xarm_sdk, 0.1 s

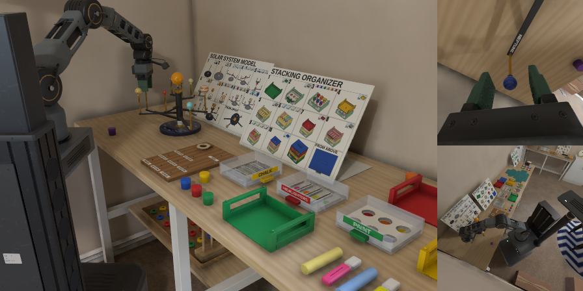R 589 -197 907, 0 0 -100, -100 4 0, 56. Base. Camera -1048 -608 1285, 93 6 -37, 5 -100 -2
arm.set_servo_cartesian([589.2, -196.8, 906.9, -179.8, 0.1, -92.5])
arm.set_gripper_position(508)
base.move(0.0, 0.0, 0.0)

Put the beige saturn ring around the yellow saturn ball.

arm.set_servo_cartesian([589.5, -195.8, 912.8, -179.8, 0.1, -92.5])
